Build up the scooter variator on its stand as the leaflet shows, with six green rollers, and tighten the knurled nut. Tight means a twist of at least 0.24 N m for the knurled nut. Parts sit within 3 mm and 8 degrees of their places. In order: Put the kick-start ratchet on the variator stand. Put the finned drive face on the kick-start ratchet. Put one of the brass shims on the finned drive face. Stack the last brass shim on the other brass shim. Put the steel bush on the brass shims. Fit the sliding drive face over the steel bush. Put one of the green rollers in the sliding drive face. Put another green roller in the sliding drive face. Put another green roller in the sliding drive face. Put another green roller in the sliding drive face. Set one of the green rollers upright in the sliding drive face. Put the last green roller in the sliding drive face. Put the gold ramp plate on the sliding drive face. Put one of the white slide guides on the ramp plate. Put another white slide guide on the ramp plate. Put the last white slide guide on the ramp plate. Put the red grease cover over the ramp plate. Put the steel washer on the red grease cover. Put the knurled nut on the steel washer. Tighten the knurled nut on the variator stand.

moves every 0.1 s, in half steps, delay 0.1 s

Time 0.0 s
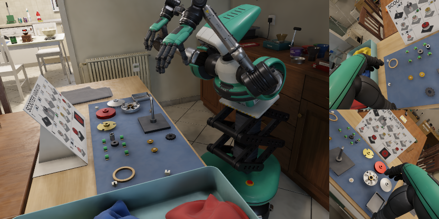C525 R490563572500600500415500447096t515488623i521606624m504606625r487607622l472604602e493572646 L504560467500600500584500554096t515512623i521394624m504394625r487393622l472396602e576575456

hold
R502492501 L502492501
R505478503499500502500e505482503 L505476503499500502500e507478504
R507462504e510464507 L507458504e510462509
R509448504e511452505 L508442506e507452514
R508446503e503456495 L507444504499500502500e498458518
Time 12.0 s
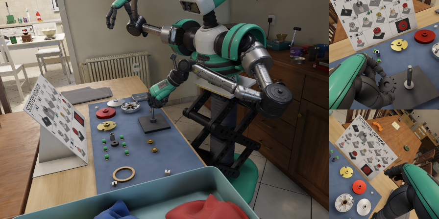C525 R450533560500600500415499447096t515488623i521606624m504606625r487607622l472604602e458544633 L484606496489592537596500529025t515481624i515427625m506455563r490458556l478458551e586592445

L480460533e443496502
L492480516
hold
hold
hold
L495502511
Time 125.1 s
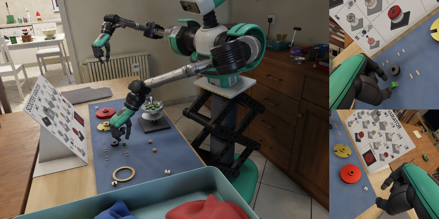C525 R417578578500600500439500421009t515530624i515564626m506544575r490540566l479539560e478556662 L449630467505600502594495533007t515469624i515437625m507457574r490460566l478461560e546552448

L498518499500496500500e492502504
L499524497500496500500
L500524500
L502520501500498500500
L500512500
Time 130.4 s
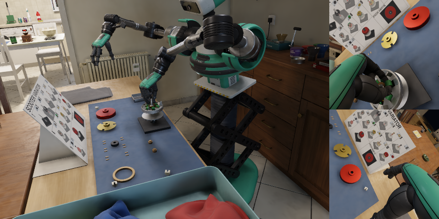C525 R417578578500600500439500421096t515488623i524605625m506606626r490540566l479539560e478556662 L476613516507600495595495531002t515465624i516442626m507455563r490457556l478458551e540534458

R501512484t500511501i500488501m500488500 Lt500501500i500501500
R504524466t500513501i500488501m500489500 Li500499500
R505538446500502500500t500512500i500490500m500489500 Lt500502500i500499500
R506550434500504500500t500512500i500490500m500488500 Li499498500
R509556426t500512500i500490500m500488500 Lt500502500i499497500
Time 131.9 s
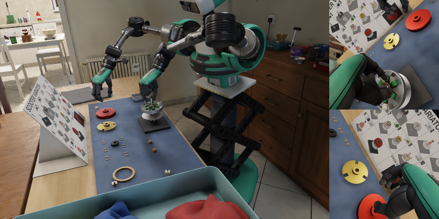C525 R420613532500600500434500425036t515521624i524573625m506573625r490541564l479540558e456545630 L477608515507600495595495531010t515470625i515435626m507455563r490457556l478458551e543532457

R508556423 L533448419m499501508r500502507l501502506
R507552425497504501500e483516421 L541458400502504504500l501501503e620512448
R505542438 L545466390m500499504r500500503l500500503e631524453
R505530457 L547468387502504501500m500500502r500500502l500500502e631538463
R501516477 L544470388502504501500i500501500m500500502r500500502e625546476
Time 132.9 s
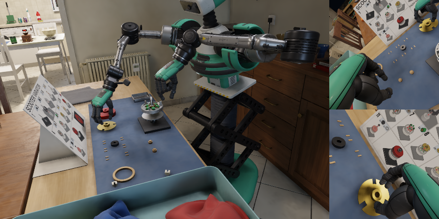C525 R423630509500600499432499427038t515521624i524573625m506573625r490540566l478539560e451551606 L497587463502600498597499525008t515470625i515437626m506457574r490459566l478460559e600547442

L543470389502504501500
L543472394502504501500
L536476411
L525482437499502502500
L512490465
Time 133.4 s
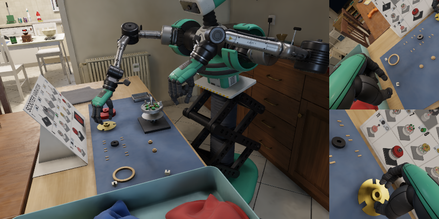C525 R423630509500600499432499427038t515521624i524573625m506573625r490540566l478539560e451551606 L509580435500600500598500522008t515470625i515437626m506457574r490459566l478460559e613556445

L505496486
hold
hold
hold
hold
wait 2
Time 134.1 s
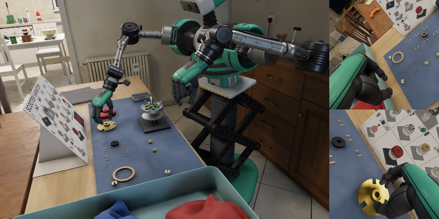C525 R422630509500600499432499427038t515521624i524573625m506573625r490540566l478539560e451551606 L510579430500600500598500521008t515470625i515437626m506457574r490459566l478460559e613556445

R500502500
R501506498499502502500
R503510499
R503510499
R502510501
R500512500
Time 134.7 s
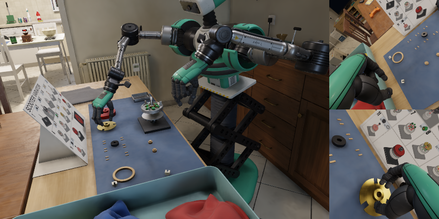C525 R423632509499600498431498427038t515521624i524573625m506573625r490540566l478539560e451552606 L510579430500600500598500521008t515470625i515437626m506457574r490459566l478460559e613556445

R500512500
R500510500
R500508500
R502508501
R502500501
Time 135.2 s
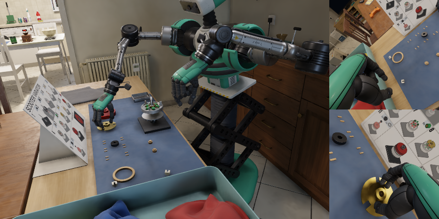C525 R423634509499600498431498427038t515520624i524573625m506573625r490540566l478539560e451553605 L510578430500600500598500521008t515470625i515437626m506457574r490459566l478460559e613556445

hold
Rt500499501
hold
hold
R500500500
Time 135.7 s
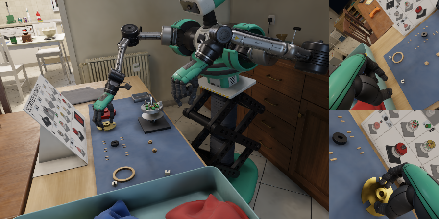C525 R423634509499600498431498427037t515521625i524573625m506573625r490540566l478539560e451553606 L510579430500600500598500521008t515470625i515437626m506457574r490459566l478460559e613556445

Rt500504500i500497500m500497500
R499500502t500510500i500491500m500491500
Rt500513500i500488500m500488500
Rt500505499i500498500m500498500
R501502498t501509498i499497499m500497499r500500498l501500498
Rt501513496i499495498m500495497r500500497
Rr500500497l501500497
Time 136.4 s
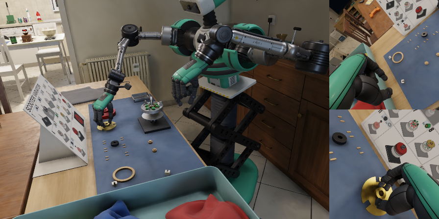C525 R423634509499600499431498427022t515528625i524566625m506566625r490540566l479539559e451553606 L510579430500600500598500521008t515470625i515437626m506457574r490459566l478460559e613556445

Rt501513496i499493498m500493497r500500497
R500500500r500500497l501500497
Rr500500497
R500496500r500500497l500500498
R500490500r500501497l500500498
R504478501
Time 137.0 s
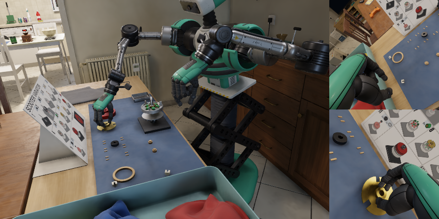C525 R423634509499600499431498427020t515530624i524565625m507565625r490540560l479539554e451553606 L510579430500600500598500521008t515470625i515437626m506457574r490459566l478460559e613556445

R517460500502502501500r500501498l500501498
R536442500
R565432500500502500500e507462512
R588424502r500501499l500501499e509454511
R604420500501502498500
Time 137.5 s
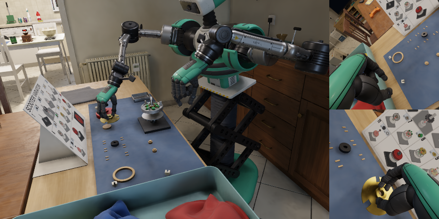C525 R431623509499600499430498428020t515530624i524565625m507565625r490541557l478540552e451548608 L510579430500600500598500521008t515470625i515437626m506457574r490459566l478460559e613556445

R608420501501504498500
R607424499r499501499l500501499
R597432500e515454486
R574448502503502499500e512462486
R548466501e508476488
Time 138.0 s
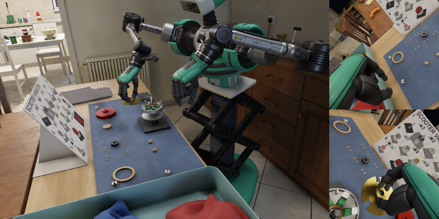C525 R457603509499600498429498430020t515530624i524565625m507565625r490542556l478542551e454536608 L510579430500600500598500521008t515470625i515437626m506457574r490459566l478460559e613556445

R522486500
R506494499
hold
hold
R512498501498500499500
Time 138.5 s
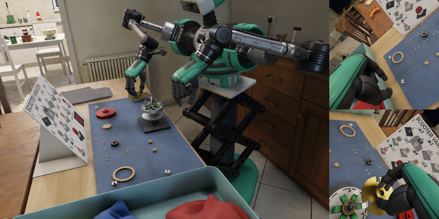C525 R464599509499600499428499430020t515530624i524565625m507565625r490542556l478542551e455533607 L510579430500600500598500521008t515470625i515437626m506457574r490459566l478460559e613556445

R525500502
R543500505498498499500
R555500504499498497500
R554502503499498497500
R543506505499498497500
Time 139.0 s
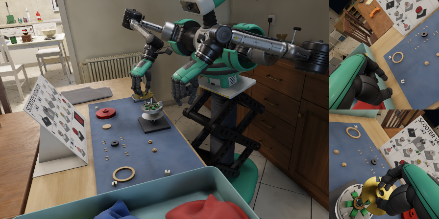C525 R472599510500600498429499430020t515530624i524565625m507565625r490542556l478542551e456533605 L510579430500600500598500521008t515470625i515437626m506457574r490459566l478460559e613556445

R527508503e504492491
R511510502e503496492
R503514499
R500518500
R500520500
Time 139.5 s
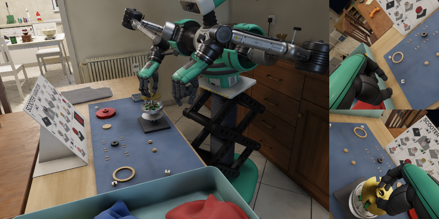C525 R478602510501600498429499429020t515530624i524565625m507565625r490542556l478542551e456532602 L510578430500600500598500521008t515470625i515437626m506457574r490459566l478460559e613556445

R502522501
R500522500
R502522501
R500520500
R500518500
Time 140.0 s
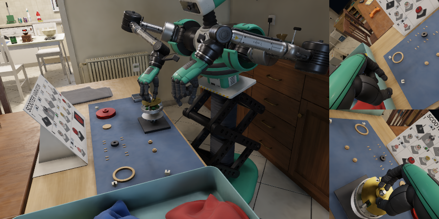C525 R478608510501600498429499429020t515530624i524564625m507565625r490542556l478542551e455535601 L510579430500600500598500521008t515470625i515437626m506457574r490459566l478460559e613556445

R500514500
R502508501
hold
R500500500
hold
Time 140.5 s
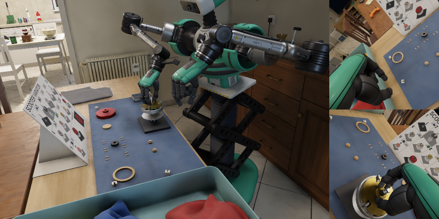C525 R478611510501600498429499429020t515530624i524564625m507565625r490542556l478542551e454537600 L510579430500600500598500521008t515470625i515437626m506457574r490459566l478460559e613556445

hold
Rt501509498i499496499m499495499r500501500 L494514498498502499500t500502500i500497500
R500498500t500502500i500499500m500499500r500501500 L489534495496506499500t500504500i500496500
R500496500t500499500i500501500m500501500r500499500 L480564491493512500500
Rt500499500i500501500r500499500 L472588488491516499500
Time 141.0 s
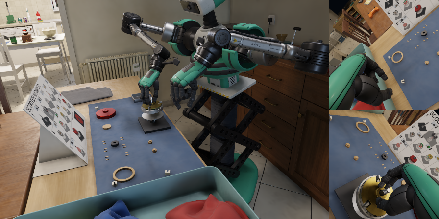C525 R478611510501600498429499429021t515529624i524565625m506565625r490543556l478542551e454537600 L509582430500600498598500519011t515472625i515435626m506457575r490459566l478460559e613556445

R500496500t500499500i500502500m500502500 L465604484488520499500
R500496500t500498500i500503500m500502500 L463610483487522498500
R500490500t500493500i500506500m500506500r500500502l500499501 L463612483486520500500
R499482502i500506500m500506500r500497503l500499503e504484508 L465612484487520501500
R493468510r500499506l501498506 L467608485487520501500e458498486
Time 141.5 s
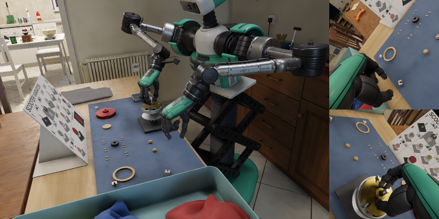C525 R478610510501600498429499429029t514525625i524569625m506569625r490542556l478542551e454537600 L500608425501599488600499502014t515474625i515433626m506457575r490459566l478460559e606557442

R483460522i500502500r500499504l501499504 L468598486488518504500e453498488
R460458545500498500500t501499500r500500503 L476572489491514503500
R441462566500496500500r500500502l500500502 L486550493493510503500
R425464582502496501500r500500502 L491522496
R421466589502496501500r500500502
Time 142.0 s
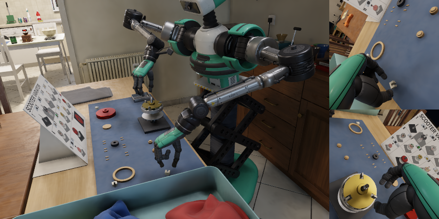C525 R470600519501600498430499428038t515520624i524573625m506574625r490540562l478540556e456534616 L492631421498598480599500488014t515474625i515433626m506457575r490459566l478460559e596558439

R420466591502496501500r500500502l500500502e536538626
R420468591503494499500r500500502e544542614
R419468592e548546597
R419468592502496501500l501499501e549550584 L500500500
R417466591502496501500e548544568
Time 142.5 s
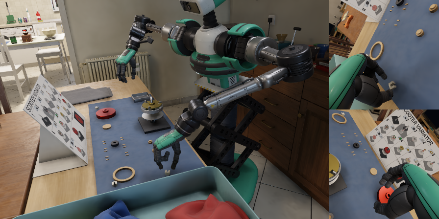C525 R449592543501600498433500426038t515520624i524573625m506574625r490540566l478540559e466545648 L492632421497598480599501487014t515474625i515433626m506457575r490459566l478460559e596558439

R420468591503494502500
R420466591
R420468591502496501500
R422468587502496501500
R426472581503496499500
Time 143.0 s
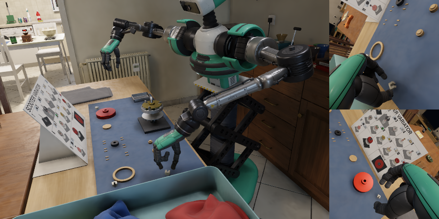C525 R427583567500600499436499423038t515520624i524573625m506574625r490540566l479539560e477556661 L492632421497598479599501487014t515474625i515433626m506457575r490459566l478460559e596558439

R445478560503496499500
R464484539
R484492520
hold
hold
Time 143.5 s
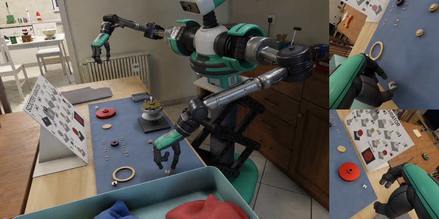C525 R415578582501600500439500421038t515520624i524573625m506574625r490540566l479539560e478557663 L492632421497598479599501487014t515474625i515433626m506457575r490459566l478460559e596558439

hold
L500502500
L500506500498502499500
L501510498
L501512498
L501512498
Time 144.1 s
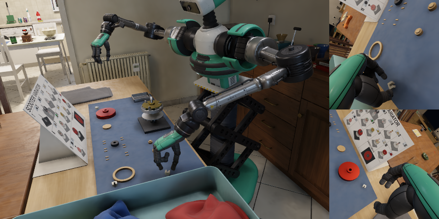C525 R415578582500600500438500421038t515520624i524573625m506574625r490540566l479539560e478557663 L492633421497598479599500486014t515474625i515433626m506457575r490459566l478460559e595558439

L500510500500502500500
L500510500
L500510500
L500510500
L502508501
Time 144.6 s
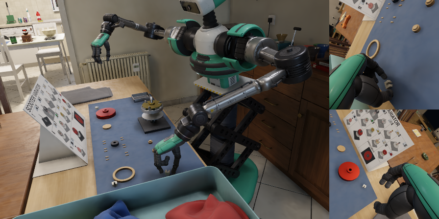C525 R415578582500600500438500421038t515520624i524573625m506574625r490540566l479539560e478557663 L492636421497598479599500486014t515474625i515433626m506457575r490459566l478460559e594559439

L500500500
hold
L500500500i500499500
hold
Li499498500
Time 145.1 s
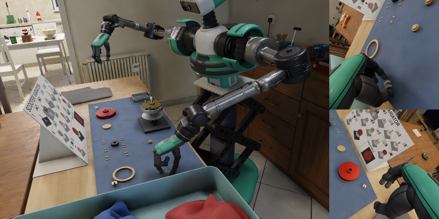C525 R415578582500600500438500421038t515520624i524573625m506574625r490540566l479539560e478557663 L492636421497598479599500486014t515474625i515433625m506457575r490459566l478460559e594559439

hold
Lt501497500i500502500
L502498501t500494500i500505500
hold
Lt500495500i501506500
L500498500t500495500i501506500
Lt500495500i501506500
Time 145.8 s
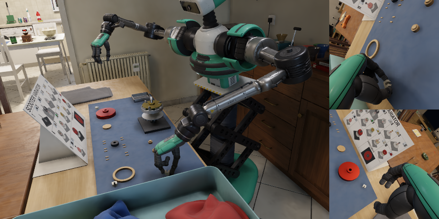C525 R415578582500600500438500421038t515520624i524573625m506574625r490540566l479539560e478557663 L492636421497598479599500486005t515468625i515438626m506457575r490459566l478460559e594559439

Lt500497499i500504499m500500499r500500499
L500498500t501492497i501508497m500500497r500500498l501500499
L500496500t502488495i502511495r500500497l501500497
L500490500t501488496m500500497r500500497
L502484501t501487496i502512496m500500497r500500497l501500498
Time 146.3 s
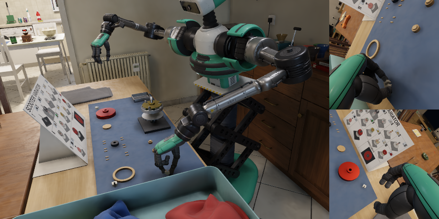C525 R415578582500600500438500421038t515520624i524573625m506574625r490540566l479539560e478557663 L492636421497598479599500486003t515466624i516440625m506457572r490459564l479460557e594559439

L498472513503496499500t501488497m500500497r500500497l500500498
L493460529503490499500m500500497r500500497l500500498
L485452558503482499500
L481452586506474499500m500500497r500500497l500499498
L476452604507468500500
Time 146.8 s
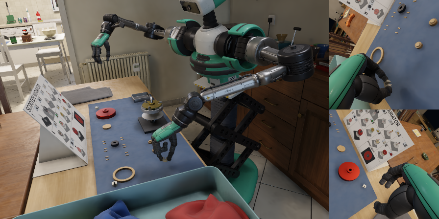C525 R415578581500600500438500421038t515520624i524573625m506574625r490540566l479539560e478557663 L490627430499598481600500495003t515466624i516440625m507456568r490460560l479460554e596557439

L474454613507464500500m500500497r500499497l500499498e462476496
L473452615507462500500e447470496
L473452615509462501500m500499498l500499498e431468499
L475454616509464501500m500499498r499499499e421464502
L475456616509464501500
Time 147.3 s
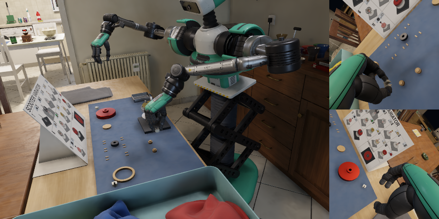C525 R415578582500600500438500421038t515520624i524573625m506574625r490540566l479539560e478557663 L484614460503599488596500528003t515466624i516440625m507456564r490459557l478459551e586551439

L475454616509464501500
L475454616508464503500
L475454616506462502500e386456541
L475456616506462502500e388454555
L476464611505464503500e390462566
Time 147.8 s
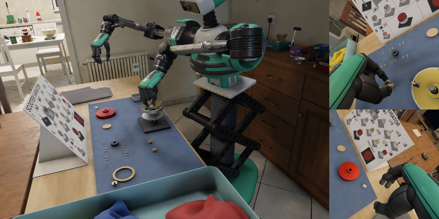C525 R415578581500600500438500421038t515520624i524573625m506574625r490540566l479539560e478557663 L477602491503600496582500558004t515466624i516440625m507455563r490458556l478458551e559541445

L478478604505468503500e402480567
L482498580505476503500e426490556
L490526554503484502500
L495532525502490501500
L499530509502496501500
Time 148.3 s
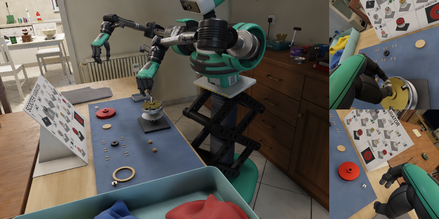C525 R415578582500600500438500421038t515520624i524573625m506574625r490540566l479539560e478557663 L473602512501600500566499575004t515466624i516440625m507455563r490458556l478458551e536536460

L500516500
hold
hold
hold
L497506508498500499500
L494512516499498497500
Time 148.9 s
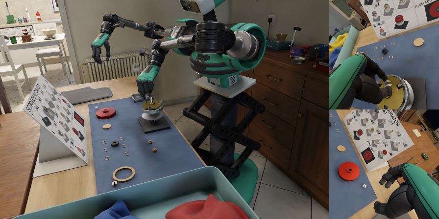C525 R415578582500600500438500421038t515520624i524573625m506574625r490540566l479539560e478557663 L473605513501600500566499575004t515466624i516440625m507455563r490458556l478458551e534538461

L493516517499496497500
L495516514
L497514508498498499500
L498512503
L499508502
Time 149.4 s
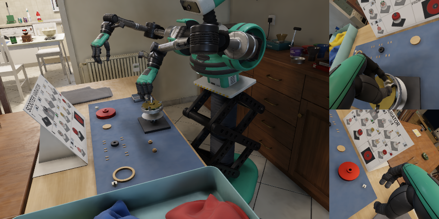C525 R415578582500600500438500421038t515520624i524573625m506574625r490540566l479539560e478557663 L472609516503600499564499577004t515466624i516440625m507455563r490458556l478458551e530540464

L499506502
L499506502
L499506502
L500508500
L500508500t503488496r500499500
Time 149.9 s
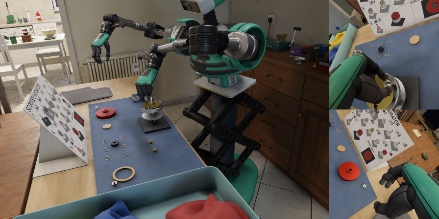C525 R415578582500600500438500421038t515520624i524573625m506574625r490540566l479539560e478557663 L471610516503600499564499577003t514466624i516440625m507455563r490458556l478458551e529541465

L502508501
hold
hold
L500500500
hold
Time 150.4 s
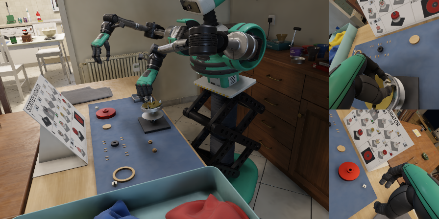C525 R415578582500600500438500421038t515520624i524573625m506574625r490540566l479539560e478557663 L471610516503600499564499577003t516466624i516440625m507455563r490457556l478458551e529541465

hold
hold
hold
Lt501494498i501506498
L500502500t500499500i500501500
